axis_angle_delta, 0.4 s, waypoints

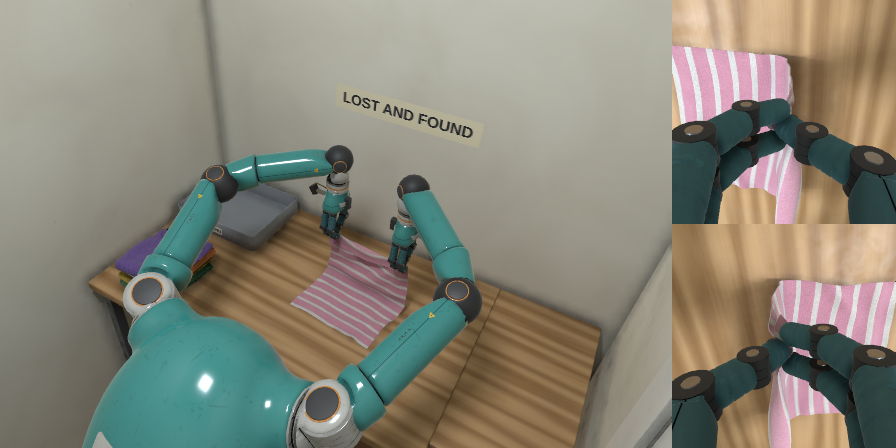R 592 -114 966, 0 -1 -100, -100 1 0, 0, tips 0 -5 142, 12 5 144, -12 5 144. L 596 99 965, 0 1 -100, 100 -1 0, 0, tips 0 3 142, 12 -4 144, -12 -5 144. Base. Camera -332 -502 1885, 65 42 -63, 57 -82 4

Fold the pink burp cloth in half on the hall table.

right position: 0.3 -0.1 -0.4; rotation: -0.10 -1.00 -0.02 0.1; thumb: 0.0 2.2 -1.5; index: 0.0 -1.7 -0.9; middle: 0.0 -1.8 -1.0
left position: 0.3 -0.1 -0.4; rotation: -0.38 -0.90 -0.22 0.2; thumb: 0.0 -2.2 -1.4; index: 0.0 1.7 -0.9; middle: 0.0 1.6 -0.8
base: 0.0 0.0 0.0
